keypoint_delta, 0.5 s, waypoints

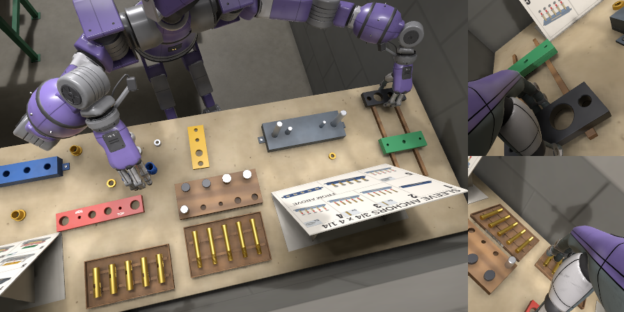R -207 671 201, 0 100 0, 41 0 -91, 96, tips 15 -12 123, 21 106 124, 4 106 125, -13 107 122. L 597 893 534, 0 100 0, -20 0 98, 50, tips 15 -16 124, 23 -81 126, 6 -81 125, -10 -40 63. Base. Camera 920, 4 95 31, 100 -4 0

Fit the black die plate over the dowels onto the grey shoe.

R500500500 L500482500504499485498499515t503465490i498520496m500519495r500499494 B500500500
